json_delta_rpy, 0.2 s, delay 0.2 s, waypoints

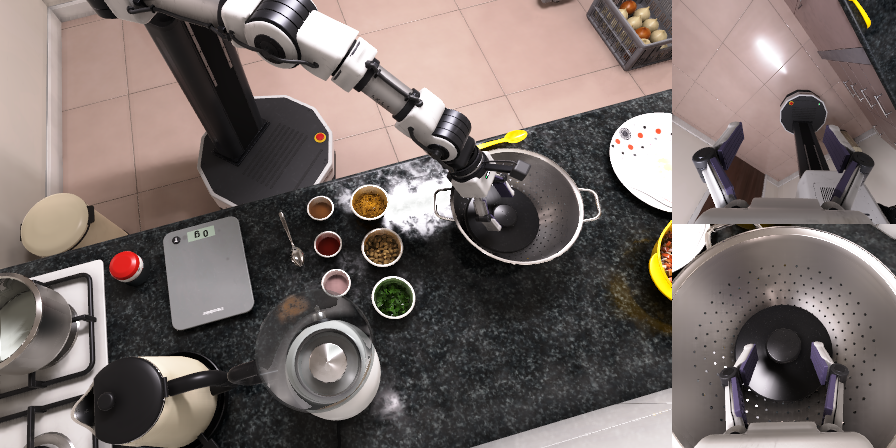R 878 -196 82, 64 4 -77, 6 -100 0, 68. L 564 249 429, 0 0 -100, 0 -100 0, 96. Camera 829 -641 872, -25 31 -92, 86 50 -7

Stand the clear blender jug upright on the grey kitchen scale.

{"right": {"position": {"x": -0.5, "y": 0.0, "z": 7.8}, "rotation": {"roll": 0.3, "pitch": -0.6, "yaw": -0.6}, "grip": 0.70}, "left": {"position": {"x": 0.3, "y": -0.2, "z": 0.0}, "rotation": {"roll": 0.0, "pitch": -0.1, "yaw": 0.0}}}
